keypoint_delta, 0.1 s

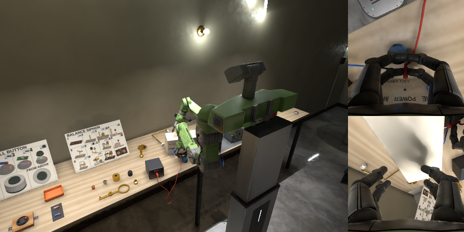R 10 889 1523, -33 94 5, -17 0 -99, 70, tips 18 -47 147, 18 39 147, -18 50 147, -18 -45 147. L 54 1043 1348, 1 100 -6, -98 0 -17, 0, tips 18 6 129, 18 -3 129, -18 -10 129, -18 10 129. Base. Camera 1085, 0 45 89, 100 1 0

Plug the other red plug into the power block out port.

R500500500499500493501500507t500503500i500495500m500496500r500505500 L500500500495500499504500501t500489491i500518487m500519488r500481488 B500500500
